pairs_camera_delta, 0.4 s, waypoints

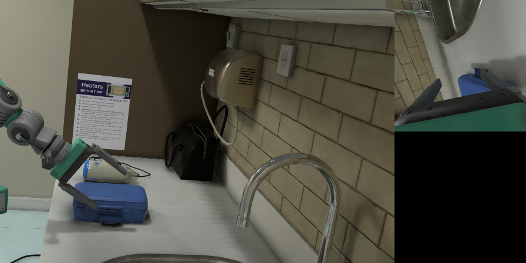R -238 150 1291, 72 62 31, -66 75 5, 110. Camera 575, 14 -97 -22

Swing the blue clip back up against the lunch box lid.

position x=-2 y=+3 z=+0 rotation rx=+0.0 ry=+0.0 rz=-0.2
